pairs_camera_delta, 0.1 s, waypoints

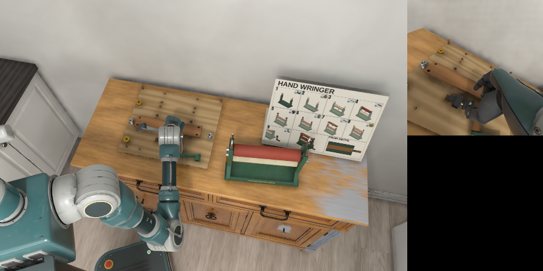R -148 -12 1315, -21 41 89, 21 -87 45, 27, tips 15 17 125, 15 76 125, 6 43 74, -10 40 66, -22 39 60. Base. Camera 1256, -2 -48 -88

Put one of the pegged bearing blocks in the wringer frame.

position x=-15 y=+6 z=+33 rotation rx=-1.5 ry=+0.4 rz=-0.2 grip=-1 thumb thumb_x=+0 thumb_y=+0 thumb_z=+0 index index_x=+0 index_y=+0 index_z=+0 middle middle_x=+0 middle_y=-1 middle_z=+0 ring ring_x=+0 ring_y=+0 ring_z=+0 little little_x=+0 little_y=+0 little_z=+0 | base forward=+0 left=+0 turn_left=+0.0
